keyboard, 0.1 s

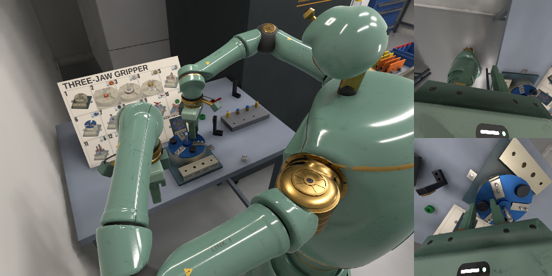R -46 596 701, 0 100 0, -20 0 -98, 31. L -128 515 384, 0 100 -1, -38 1 93, 38. Base. Camera 685, 0 67 75, 100 0 0

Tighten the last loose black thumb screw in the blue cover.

R> x31
